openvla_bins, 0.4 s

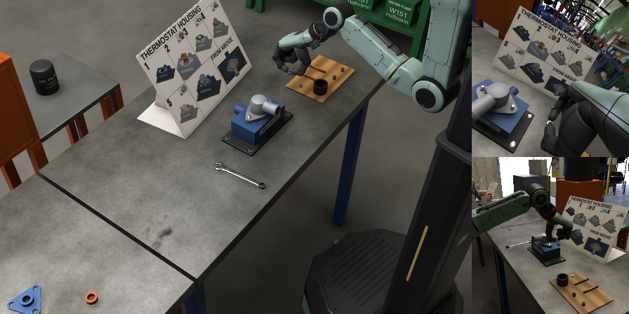R 167 -263 1823, -4 76 64, -80 -41 43, 1, tips 22 41 129, 25 68 130, 8 53 78, -13 51 69. Camera 1276, -1 -69 -72

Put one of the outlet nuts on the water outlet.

82 163 106 123 110 116 0 128 128 128 128 128 128 128 128 128 128 128 128
